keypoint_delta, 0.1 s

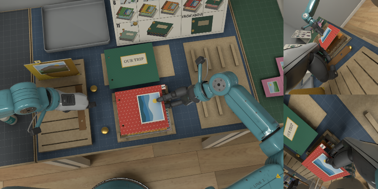R 63 906 262, -98 15 -16, 15 99 2, 0, tips 15 40 123, 20 53 125, 2 53 124. L -198 889 233, -2 99 14, -99 0 -15, 9, tips 18 -30 107, 18 -62 108, 7 -45 64. Base. Camera 979, 0 95 30, 100 0 0

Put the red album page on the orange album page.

R500500500500501500500501500t506537478i498474485m503486492 L500500500509500501492500499t500497498i500505498m500500500
